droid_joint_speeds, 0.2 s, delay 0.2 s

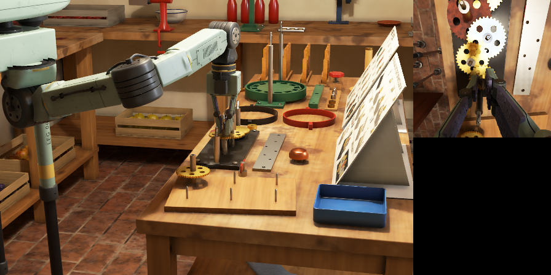R joints 7 104 -79 101 -74 98 -15, 574 347 92, 0 0 -100, 94 34 0, 12. Torso joints 589. Base. Camera 1512 -1152 603, -53 80 -29, 84 55 -1

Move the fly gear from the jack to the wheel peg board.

[-0.06, 0.26, 0.23, -0.30, 0.24, 0.27, -0.09, 1.00, 0.000, 0.000, 0.000, 0.00]
